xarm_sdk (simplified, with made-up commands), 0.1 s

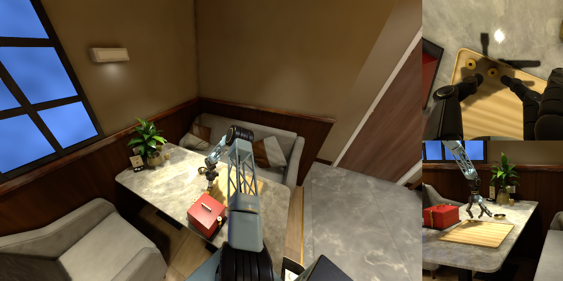R 690 -354 64, 0 0 -100, 69 -73 0, 36, tips 0 -32 176, 30 121 160, 0 27 178, -30 120 161. Base. Camera 12 150 1089, 67 -50 -55, -60 -80 0
arm.set_servo_cartesian([689.8, -353.9, 64.3, -179.8, 0.2, 43.4])
arm.set_gripper_position(203)
arm.move_thumb(0.0, -32.2, 175.8)
arm.move_index(30.3, 121.3, 160.0)
arm.move_middle(0.0, 27.5, 178.1)
arm.move_ring(-30.3, 119.7, 161.4)
base.move(0.0, 0.0, 0.0)

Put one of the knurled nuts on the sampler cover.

arm.set_servo_cartesian([690.3, -353.4, 53.8, -179.9, 0.1, 43.4])
arm.set_gripper_position(197)
arm.move_thumb(0.0, -31.4, 175.9)
arm.move_index(30.3, 125.6, 155.8)
arm.move_middle(0.0, 28.3, 178.1)
arm.move_ring(-30.3, 124.7, 157.5)
